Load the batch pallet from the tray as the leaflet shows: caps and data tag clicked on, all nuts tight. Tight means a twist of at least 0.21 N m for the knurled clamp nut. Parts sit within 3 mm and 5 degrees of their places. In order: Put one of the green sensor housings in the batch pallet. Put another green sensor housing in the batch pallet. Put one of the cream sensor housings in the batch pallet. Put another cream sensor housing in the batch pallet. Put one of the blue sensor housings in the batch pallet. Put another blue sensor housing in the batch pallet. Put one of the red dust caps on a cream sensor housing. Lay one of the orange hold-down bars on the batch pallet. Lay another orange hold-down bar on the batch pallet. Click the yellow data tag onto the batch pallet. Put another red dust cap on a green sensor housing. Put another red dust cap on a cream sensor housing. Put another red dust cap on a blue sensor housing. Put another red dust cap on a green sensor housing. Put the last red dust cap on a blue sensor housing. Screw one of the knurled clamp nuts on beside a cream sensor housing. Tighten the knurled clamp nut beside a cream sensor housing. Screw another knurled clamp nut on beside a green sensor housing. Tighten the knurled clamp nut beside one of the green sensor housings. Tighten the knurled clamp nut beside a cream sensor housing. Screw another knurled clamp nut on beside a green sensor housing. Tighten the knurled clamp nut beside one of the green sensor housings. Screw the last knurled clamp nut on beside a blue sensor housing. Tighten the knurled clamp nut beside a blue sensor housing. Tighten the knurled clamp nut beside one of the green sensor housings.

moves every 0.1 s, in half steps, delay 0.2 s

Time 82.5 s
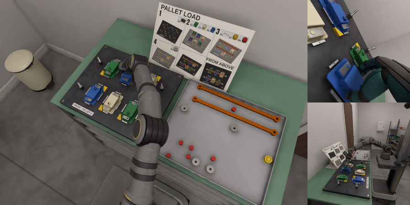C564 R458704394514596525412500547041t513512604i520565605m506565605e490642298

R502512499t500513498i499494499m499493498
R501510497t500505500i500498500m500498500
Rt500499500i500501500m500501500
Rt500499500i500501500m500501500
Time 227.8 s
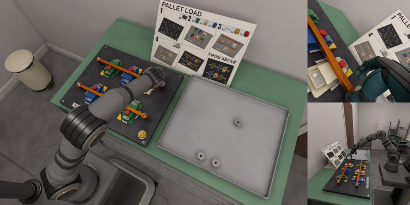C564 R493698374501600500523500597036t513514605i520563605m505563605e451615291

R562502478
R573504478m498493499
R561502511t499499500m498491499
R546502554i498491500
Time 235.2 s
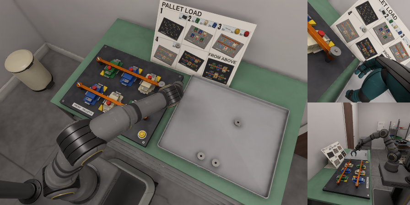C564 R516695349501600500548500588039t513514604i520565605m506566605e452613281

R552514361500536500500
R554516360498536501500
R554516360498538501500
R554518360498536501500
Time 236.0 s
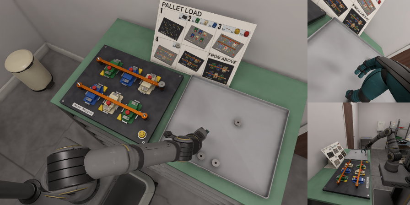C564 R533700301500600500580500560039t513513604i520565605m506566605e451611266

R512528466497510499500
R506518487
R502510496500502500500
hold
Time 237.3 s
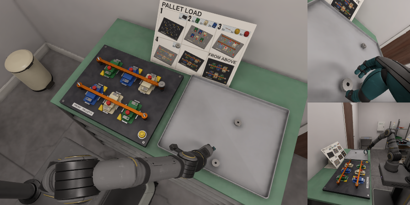C564 R536706293500600499585500552039t513513604i520565605m506566605e454613264

R500540504
R501536502t500503500i500497500m500497500
R501526502t500509500i500492500m500492500
R501516502t500512500i500488500m500488500
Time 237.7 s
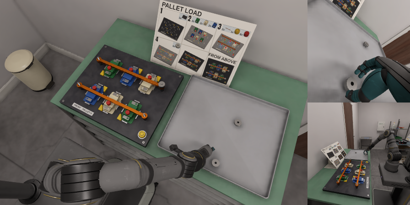C564 R536711293500600499585500552038t513514604i520565605m506565605e458616262

R499510503t500511500i500488500m500488500
Rt500499500i500495500m500496500
Rt500505498i499499498m500499498
R500504500t501512496i499498498m499498497
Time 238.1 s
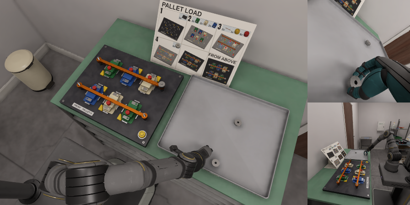C564 R536713294500600499585500552024t513519605i521555606m506557606e459617261

Rt502515496i499497498m499497498
Rt501513497m500495499
Ri499494499m500494499
Rm500493498
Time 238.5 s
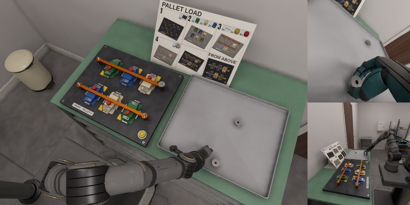C564 R536714294500600499585500552023t513522604i520557605m505558605e459617261

hold
R500498500
R500494500
R501486502
R501474502
R501466502
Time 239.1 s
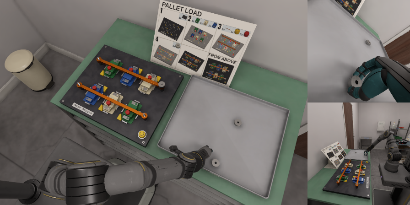C564 R536713293500600499585500552023t513521604i520556605m505558605e459616262

R498464501
R500468500
R500480500
R501490502
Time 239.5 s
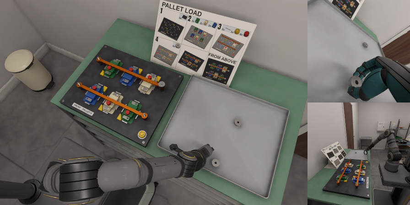C564 R536707293500600499585500552023t513521604i520556605m505558605e455614263

hold
hold
hold
R492488517500494500500
R478478537500488500500
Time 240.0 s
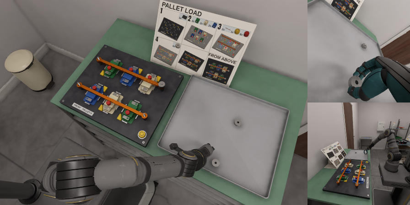C564 R536706294500600499585500552023t513521604i520556605m505558605e455613264

R454468574500476500500
R435468603500466500500
R419472622500458500500
R409476630500456500500
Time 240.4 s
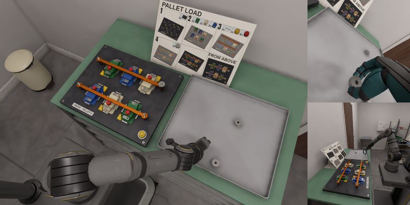C564 R530702304500600499579500562023t513521604i520556605m505558605e451611266

R405478631500458500500
R401478628501458502500
R397480626501458502500
R396482624501458502500
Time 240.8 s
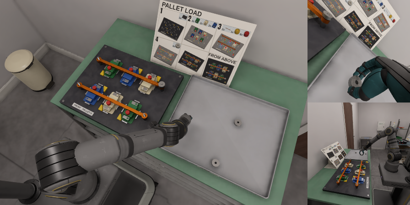C564 R514698326501600499560500580023t513521604i520556605m505558605e445608271

R394482621500458500500
R393482619500458500500
R390482619500458500500
R389484620501458502500
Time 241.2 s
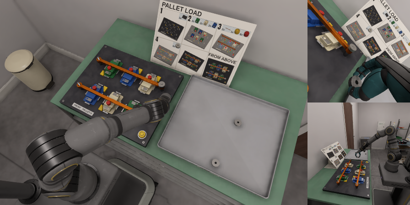C564 R496695348501600499538500592023t513521604i520556605m505558605e442607276

R388486618501458502500
R387486616501458502500
R384486613500458500500
R383486611500458500500
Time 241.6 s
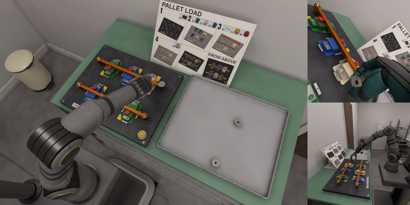C564 R477692368501600499514500599023t513521604i520556605m505558605e442608283

R382488610500458500500
R379490609501458502500
R377490606503458501500
R375490602503458501500
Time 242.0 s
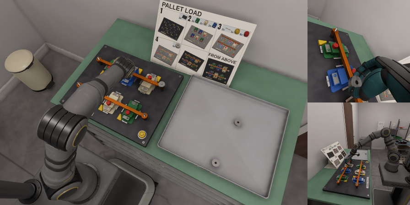C564 R456690388501600499489501599023t513521604i520556605m505558605e442612294

R373494599503456501500
R374498596500456500500
R382506583500460500500
R401512567502466499500
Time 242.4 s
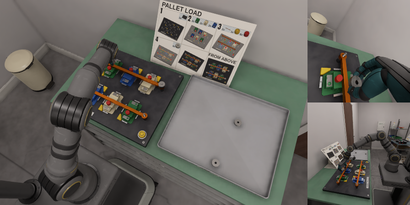C564 R434689406501600499463501593023t513521604i520556605m505558605e441620308

R432518545503478501500
R460520527503486501500
R483514511
R495506503
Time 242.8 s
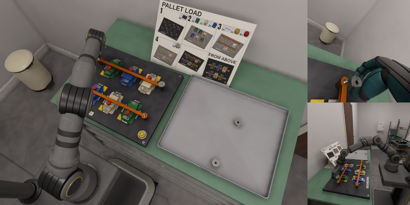C564 R420692415501600500449501586023t513521604i520556605m505558605e438629318

hold
hold
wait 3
R502496496
hold
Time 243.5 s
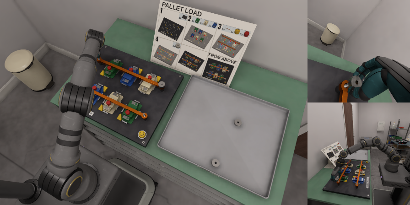C564 R419693416501600500448500585023t513521604i520556605m505558605e438630319

hold
hold
Rt499512497
hold
R499500498
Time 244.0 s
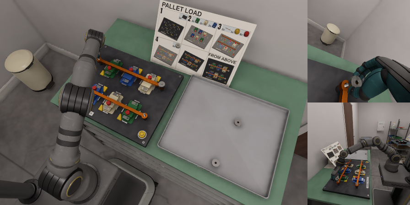C564 R419693416501600500448500585023t513521604i520556605m505558605e438629318

R498502497
R495502496
hold
hold
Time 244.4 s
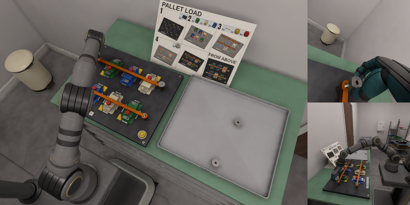C564 R419693415501600500448500585023t511521604i520556605m505558605e438629318

Rt502512498
hold
hold
R502500499
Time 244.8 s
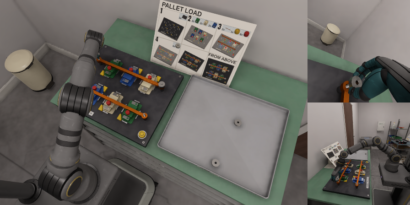C564 R418693415501600500448500585023t512521604i520556605m505558605e437629318

R502502499
R502506499
R502508499
R502510499
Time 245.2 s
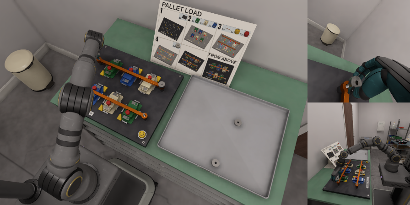C564 R418694415501600500448500585023t512521605i520556605m505558605e438629318

R502510499
hold
hold
hold
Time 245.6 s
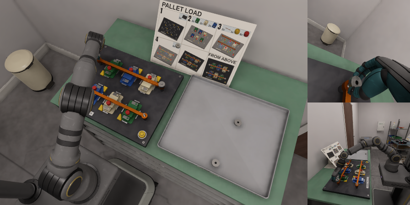C564 R418696415501600500448500585023t512521605i520556605m505558605e438630318

R501502497
R501506497
R502508499
R502508499t501510498i499496499m500495499
R502506499t500503500i500499500m500498500
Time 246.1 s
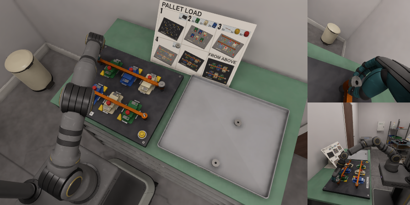C564 R418697415501600500448500585023t512521605i520556605m505558605e438630319

R502504499t500499500i500501500m500501500
R509502492t500499500i500501500
R519502486t500498500i500502500m500502500
R542500488t500497500i500502500m500502500
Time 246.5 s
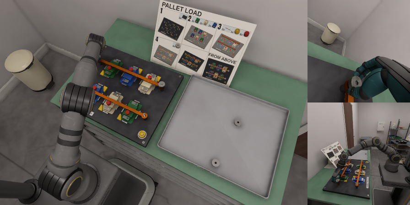C564 R418698415501600500448500585025t512520605i520557605m505559605e438630319

R555500501t500494499i500504499m500503499
R534500535t501496500i499500499m500501499
R494500563i498494499
R457500541i498494499m500499500
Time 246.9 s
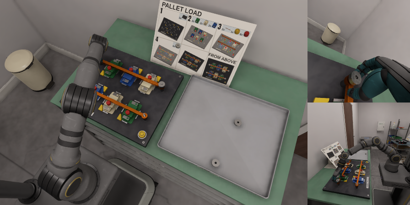C564 R424698415501600500448500585039t512516604i522571606m505564605e441632319

R447502498500500500500i500498500
R443498470
R442498464t503501500
R467498448t507504500
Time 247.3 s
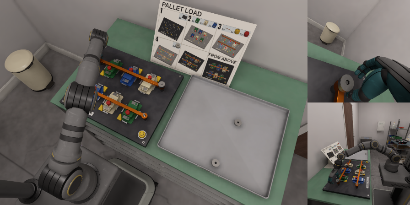C564 R419698420501600500448501585037t508513605i520563605m505564605e437634322

R509498433t508509499
R548498456t503505499
R556498498t500501500i500501500
R560500528
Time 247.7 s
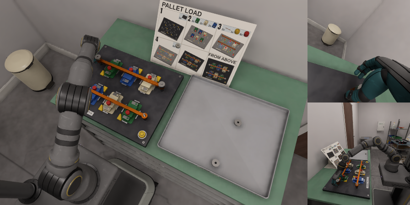C564 R415698411501600500448500585035t514515604i520563605m505563605e439626315

R569502535
R538502549i499499500m498491499
R494502565t499500500i498492500
R456502542i498492500m500499500
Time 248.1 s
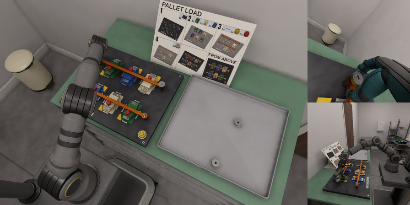C564 R424698414500600500447500585041t513515604i522572605m506565605e441632319

R445500499i500498500m500501500
R443496470
R440496465
R467498448t507504500
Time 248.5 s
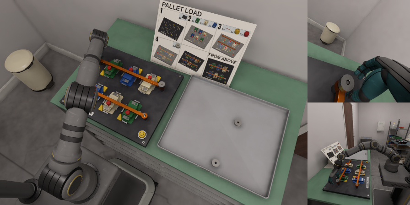C564 R419699420501600500448501585037t508513604i520563605m505563605e437633322

R509498433t508509500
R548498456t503504500
R556498498t500501500
R562500527
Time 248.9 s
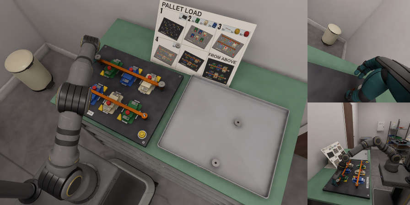C564 R415698410501600500448500585035t514515604i520563605m505563605e438626315

R569500535
R539500551m498491498
R497502566m499493498
R458502543i498491499m500499500
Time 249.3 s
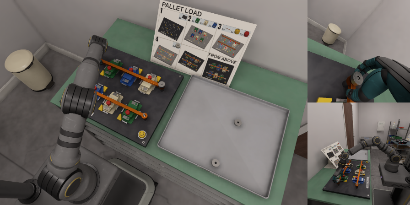C564 R423698414500600500447500585041t513515604i522572606m505566606e441632318

R446502501i499498500
R445498473
R443498465i500501500m500501500
R470498448
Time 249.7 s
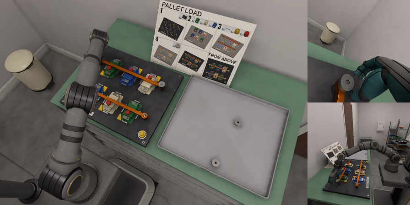C564 R419699420501600500448501585037t508513604i520562605m505563605e437634322

R509498433t507509500
R548498456t503505500
R556500498t500501500
R561502525
